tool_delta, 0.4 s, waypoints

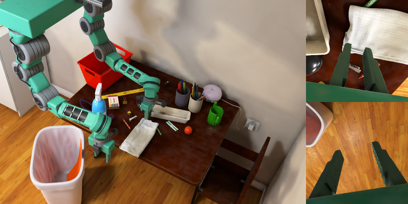R -142 1285 905, 0 100 0, 88 0 -48, 55. L 72 1376 1257, -2 100 -3, -48 -4 -88, 23. Base. Camera 2184, 5 70 71, 100 -7 0

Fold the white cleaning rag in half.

R500500500 L488481543495500500500 B500500500
